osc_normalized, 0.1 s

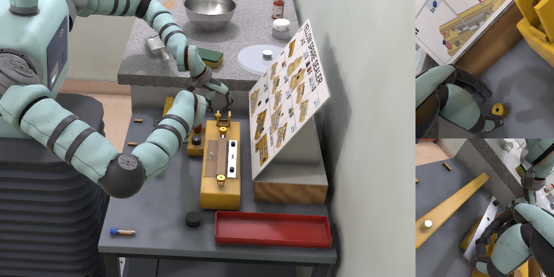R 422 2 886, 0 6 -100, 0 100 6, 2, tips 14 28 90, 15 47 92, 6 37 53. L 509 228 836, 0 0 -100, -99 -16 0, 29, tips 12 -19 105, 18 -60 105, 4 -60 106. Base. Camera 491 -1170 1769, -1 80 -60, 100 4 4

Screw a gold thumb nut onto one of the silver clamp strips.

[0.087, -0.107, 0.002, 0.010, -0.002, -0.010, 1.00, 0.000, 0.000, 0.000, 0.000, 0.000, 0.000, 0.000, 0.000, 0.000, 0.000, -0.002, 0.001, 0.000, 0.000, 0.000, 0.28, 0.000, 0.000, 0.000, 0.000, 0.000, 0.000, 0.000, 0.000, 0.000, 0.000, 0.000, 0.000]
